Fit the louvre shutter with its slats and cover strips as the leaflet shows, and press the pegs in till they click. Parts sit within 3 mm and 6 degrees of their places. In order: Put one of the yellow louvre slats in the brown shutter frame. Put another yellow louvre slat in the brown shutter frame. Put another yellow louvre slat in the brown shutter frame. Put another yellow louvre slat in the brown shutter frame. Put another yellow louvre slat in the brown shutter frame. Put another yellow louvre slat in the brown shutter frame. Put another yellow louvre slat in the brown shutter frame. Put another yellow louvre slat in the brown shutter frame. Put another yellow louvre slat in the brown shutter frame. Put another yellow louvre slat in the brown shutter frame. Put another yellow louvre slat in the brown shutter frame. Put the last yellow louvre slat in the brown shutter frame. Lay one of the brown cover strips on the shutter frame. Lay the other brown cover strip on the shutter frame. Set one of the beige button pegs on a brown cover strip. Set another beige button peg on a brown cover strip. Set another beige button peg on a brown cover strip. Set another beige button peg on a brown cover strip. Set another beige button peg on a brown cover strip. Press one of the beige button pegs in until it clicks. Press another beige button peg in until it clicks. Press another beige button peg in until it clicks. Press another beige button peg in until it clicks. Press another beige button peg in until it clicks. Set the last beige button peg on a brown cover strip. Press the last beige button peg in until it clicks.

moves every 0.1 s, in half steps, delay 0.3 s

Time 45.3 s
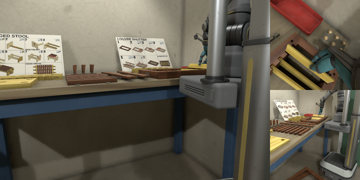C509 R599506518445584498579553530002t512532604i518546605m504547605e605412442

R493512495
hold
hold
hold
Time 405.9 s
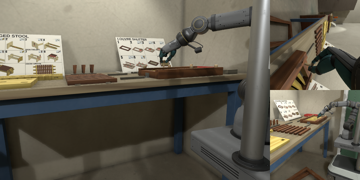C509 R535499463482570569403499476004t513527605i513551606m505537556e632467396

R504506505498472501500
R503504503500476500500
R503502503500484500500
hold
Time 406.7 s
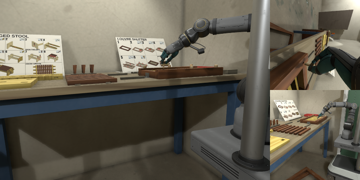C509 R535500464465571561413499450004t513527605i513551606m505537556e639472409

R502502499501500504500
R503502500502500506500
R503504500501500507500t499506498
R501504502502500506500
R500506500501500504500
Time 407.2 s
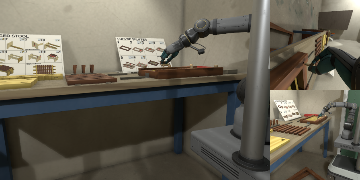C509 R535500463464570561413498450004t513527605i513551606m505537556e640472409

R498504501501500504500
hold
hold
hold
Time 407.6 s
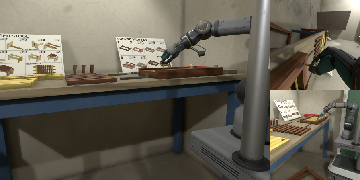C509 R535501463461568562413496450004t512527605i513551606m505537556e642473409

R501500502498500501500
Rt501506499
R501502502497500505500
R503502500497500505500
R503502500495500507500
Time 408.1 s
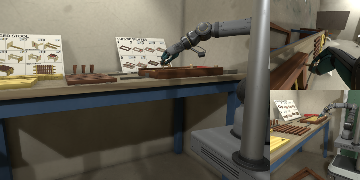C509 R535501463460568562413495450004t512527605i513551606m505537556e642474409

R501502502497500505500
R498504501
R498504501
R499506498
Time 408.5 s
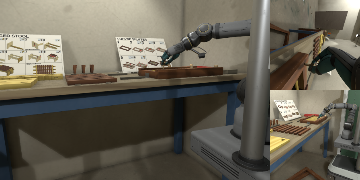C509 R535502463458568560414491450004t512527605i513551606m505537556e643475410

R500506500
R500508500
R501508502
Rt502506498
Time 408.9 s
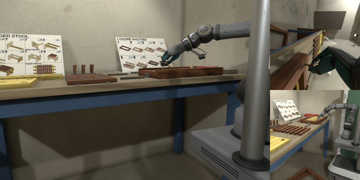C509 R535503463457568560414490450004t512527605i513551606m505537556e644475410

R501504502t501506498i501494498
hold
Rt499498501i499502501m500500506
Rt499500502i500500502
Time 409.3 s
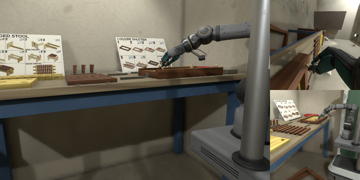C509 R535504463457568560414490450000t513532603i514545604m505537556e644475410

hold
Rt500503501i501496500
R500498500t500498500i500501500m500500501
R500496500t500493499i499508499
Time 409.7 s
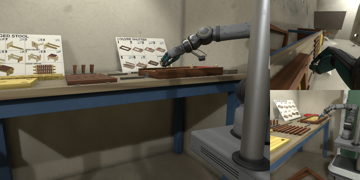C509 R535504463457568560414490450000t513532604i514546606m505536561e644475410

R500490500
R500482500t500495500i499507500
R500476503497500500500
R499474508486500499500
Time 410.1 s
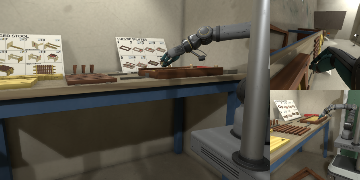C509 R535504463457568560414490450000t513530605i514547605m505537562e644475410

R498478513473500497500
R497484518464500495500e474488534
R496490520459502493500e468488536
R496492520459502493500
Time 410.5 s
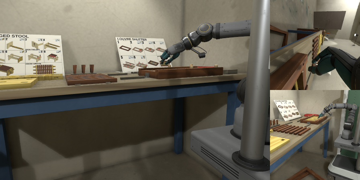C509 R535500464458570557414488451006t513526605i513552606m505537562e642474411

R494496518459502493500
R494498518459502493500
R496500520459502493500
R496502520459502493500
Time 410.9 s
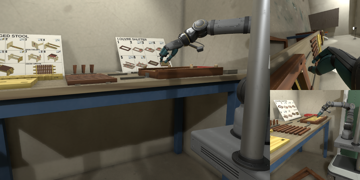C509 R535499466461582542413481455006t513526605i513552606m505537562e638473416

R497504518458500494500
R496506520458500494500
R496510520458502494500
R496512520459502493500
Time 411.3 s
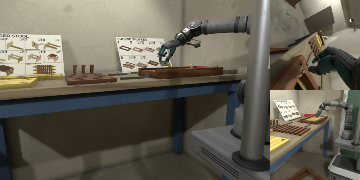C509 R534499468465592518411474462006t513526605i513552606m505537562e630471423

R497514518459502493500
R497516518459502493500
R496518517458502494500
R496518517459502493500
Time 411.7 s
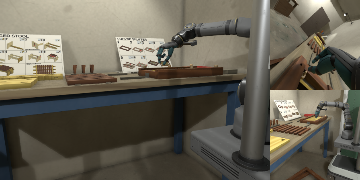C509 R533501471469595495410469469006t513526605i513552606m505537562e625473431

R495516515462502493500
R498514513469500495500
R498510507479500497500
R500506503489500499500
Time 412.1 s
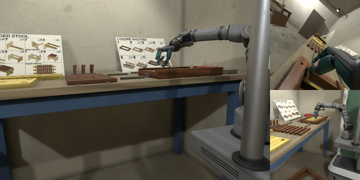C509 R533503473473592472408466478006t513526605i513552606m505537562e621477439

hold
hold
hold
hold
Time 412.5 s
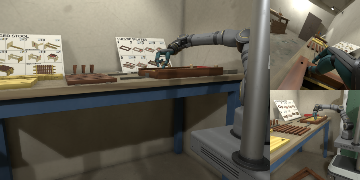C509 R532505474475588461408466483006t513526605i513552606m505537562e620480442

hold
R500498500
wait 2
R500500500
R501504502
R500508503
R501512504
R501510504
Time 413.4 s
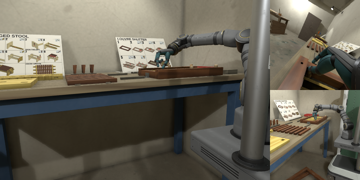C509 R532505474475588460408466483006t513526605i513552606m505537562e620480442

R501508502
R501506502
R501506502
R501508502
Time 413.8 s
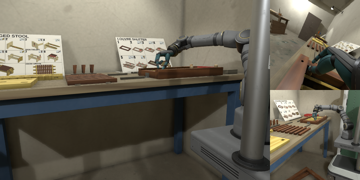C509 R532507474475588460408466483006t513526605i513552606m505537562e620480443

R501508502
R500506500
R500504500
hold
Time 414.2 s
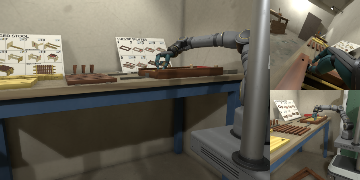C509 R532509474474588460408466483006t513526605i513552606m505537562e621481443

hold
hold
R503500500
hold
R502502499
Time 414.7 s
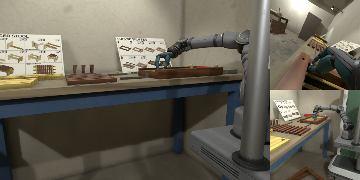C509 R532509474475588460408466483006t513526605i513552606m505537562e621481443

hold
R502502499
hold
hold
hold
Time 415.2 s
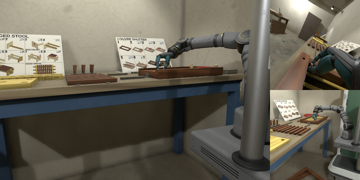C509 R532509474475588460408466483006t513526605i513552606m505537562e621481443

hold
Rt500507500i500494500
hold
Ri501493500
Rt500506500i501492499
Rt500504498i501494498m500500499
Rt500507497i501492497m500500497
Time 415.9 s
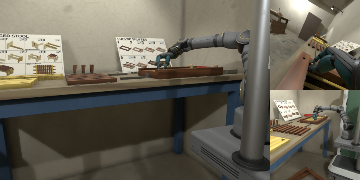C509 R532510474474588460408466483001t513530605i513550606m505537562e621481443

Rt501506497i501494497
Rt501506498i501497498m500500497
Rm500500497
hold
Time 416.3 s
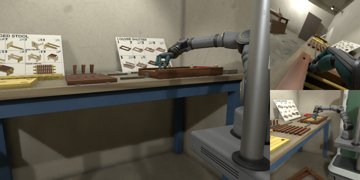C509 R533510474475588460408466483000t512530605i514546606m505537561e621481443

Ri500498498
hold
hold
R501498502
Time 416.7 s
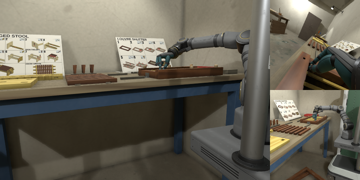C509 R533510474475588460408466483000t512529605i514545606m505537557e621481443

R501494502
R501492502
R502490499
R502488499
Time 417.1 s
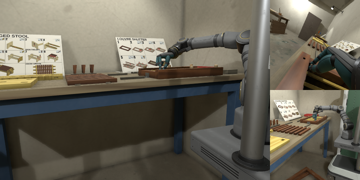C509 R533510474475588460408466483000t512529605i514545606m505537557e621481443

R503488500
R503488500
R503490500
R502492499t502507498i500499499
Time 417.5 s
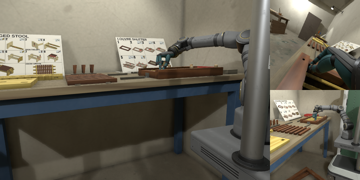C509 R533508474475588461408466483000t512529605i514545606m505537557e621481443

hold
hold
hold
R501496502
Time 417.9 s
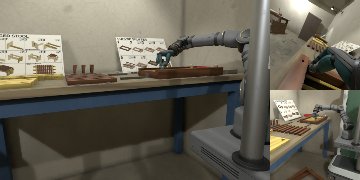C509 R533506474475588461408466483000t512529605i514545606m505537557e621480442

R501492502
R503486500
R503482500
R503480500
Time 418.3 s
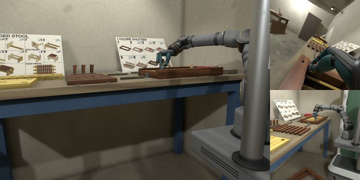C509 R533506474475588460408466483000t513529605i514545606m505537557e621480442

R500478500500502497500
R496474498503506495500
R489472496508512493500
R483474493513518491500e487462458
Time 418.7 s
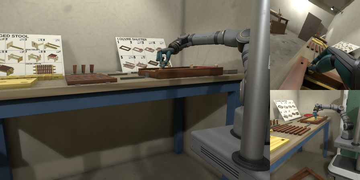C509 R533504474475588461408466483000t513529605i514545606m505537557e620480442

R479478491518524487500
R478484490518528484500
R477490491520530483500
R479496494520532483500
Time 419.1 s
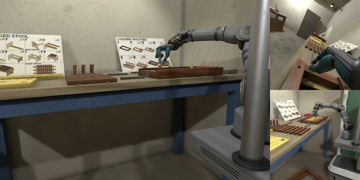C509 R531499473476591467405471488000t513529605i514545606m505537557e618474436

R481498493521532484500
R481498493521530484500
R481498493521530484500
R480498496520530483500
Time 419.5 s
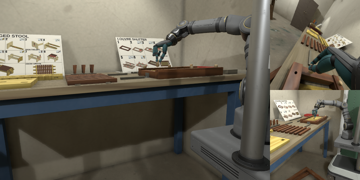C509 R528497472480596480402480501000t513529605i514545606m505537557e615469428

R480500496520530483500
R480500496520530483500
R480502496520530483500
R480502496520530483500
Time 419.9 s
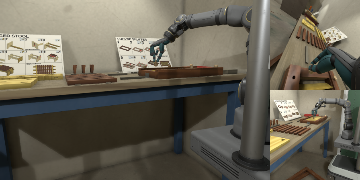C509 R525497472488599497402489519000t513529605i514545606m505537557e607462413

R478502496520530483500
R473500497521530484500
R469500498521530484500
R463504503521530484500
